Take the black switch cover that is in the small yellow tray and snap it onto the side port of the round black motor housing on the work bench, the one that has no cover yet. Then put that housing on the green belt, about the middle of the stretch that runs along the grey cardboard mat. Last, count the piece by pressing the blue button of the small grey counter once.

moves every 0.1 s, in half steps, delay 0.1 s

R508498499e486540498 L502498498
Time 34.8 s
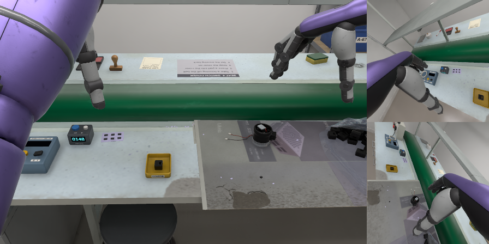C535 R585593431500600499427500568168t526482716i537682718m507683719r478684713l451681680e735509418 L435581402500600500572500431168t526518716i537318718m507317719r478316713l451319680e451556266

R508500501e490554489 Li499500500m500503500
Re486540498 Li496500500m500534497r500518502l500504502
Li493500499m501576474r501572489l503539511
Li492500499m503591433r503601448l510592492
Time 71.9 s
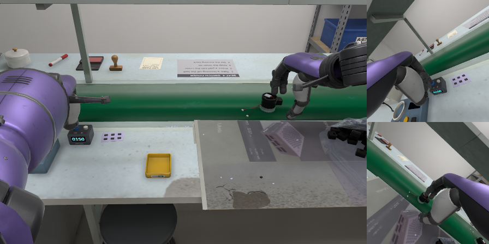C535 R584627463497595533485467593082t526528718i542636720m511636720r483570616l463569604e715547412 L410638446491596528529529409000t537423640i530414719m511424631r483430616l461432604e455549278

L508440497498500500500i500503499
L508442497
L506454499
L504468497
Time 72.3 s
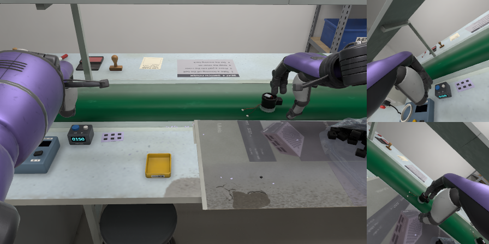C535 R584627463497594533485467593082t526528718i542636720m511636720r483570616l463569604e715547412 L410626446490596528530529409000t537423640i530417718m511424631r483430616l461432604e451548274

L504484497
L506494497
hold
hold
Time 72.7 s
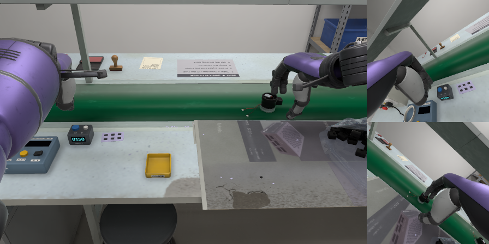C535 R584627463497594533485467593082t526528718i542636720m511636720r483570616l463569604e715547412 L410622446491596527530528409000t537423640i530418718m511424631r483430616l461432604e450547275

hold
hold
hold
hold
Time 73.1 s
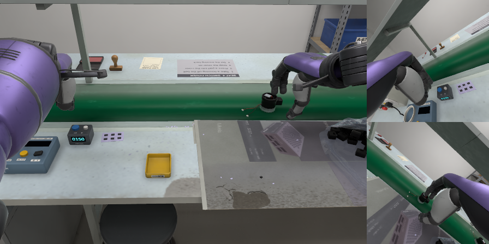C535 R584627463497594533485467593082t526528718i542636720m511636720r483570616l463569604e715547412 L410622446491596527530529409000t537423640i530418718m511424631r483430616l461432604e450547275

hold
hold
hold
hold
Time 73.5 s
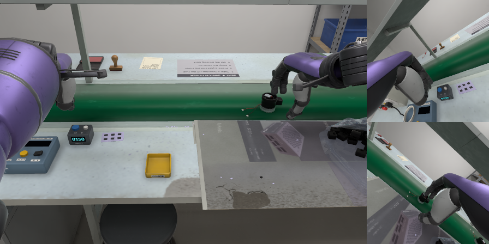C535 R584627463497594533485467593082t526528718i542636720m511636720r483570616l463569604e715547412 L410622446491596527530529409000t537423640i530418718m511424631r483430616l461432604e450547275

done
